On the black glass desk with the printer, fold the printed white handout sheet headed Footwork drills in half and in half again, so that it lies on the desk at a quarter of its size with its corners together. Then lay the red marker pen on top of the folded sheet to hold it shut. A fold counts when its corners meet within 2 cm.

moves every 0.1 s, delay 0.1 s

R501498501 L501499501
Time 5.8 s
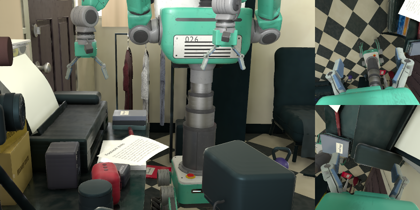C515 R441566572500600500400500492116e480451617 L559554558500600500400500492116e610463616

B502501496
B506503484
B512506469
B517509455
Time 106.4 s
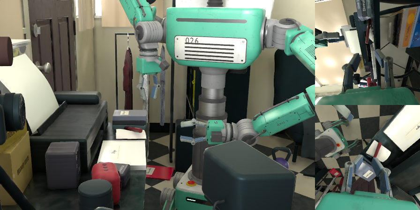C515 R493579558500600500410500456025e463467613 L526607550400500504501600509040e648557533

R458519481500520500500 L499499500
R459520482499520501500e486522489
R467523486499516501500e488523488
R477527490499511500500
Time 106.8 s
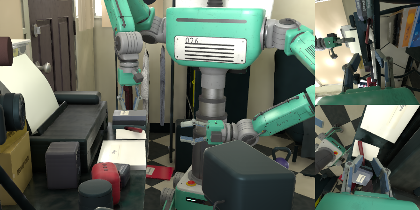C515 R476589550500600500402500482025e457476609 L526607550400501504501600509040e648557533

R488533494499506500500
R496535499
R500527501
R500516501
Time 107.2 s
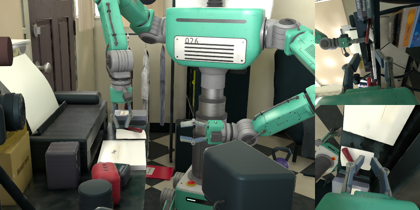C515 R473603549501600500401501488018e457484602 L526607549400501504501600509040e648557533

R500510501
R501510501
R501510501
R500510501
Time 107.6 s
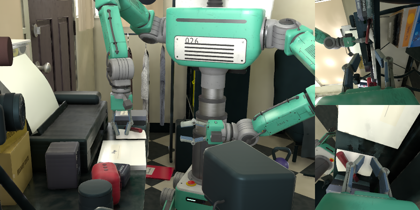C515 R473608549500600500401500487018e458488600 L526607549400500504501600509040e648557533

R500510501
R500510502
R500507501
hold
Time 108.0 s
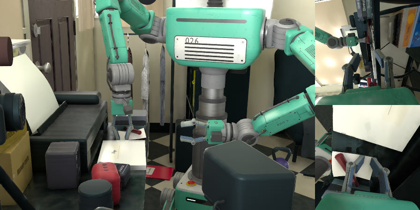C515 R473612549500600500401500488018e458490598 L526607550400500504501600509040e648557533

hold
hold
hold
hold
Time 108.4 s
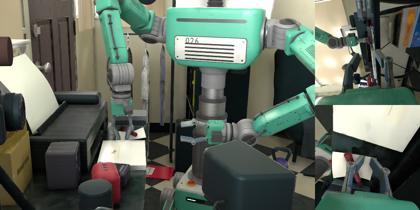C515 R473612549501600500401500487018e458490598 L526607550400500504501600509040e648557533

hold
R499501502
R499498502
R499496502500500501497
R499495502500500501496
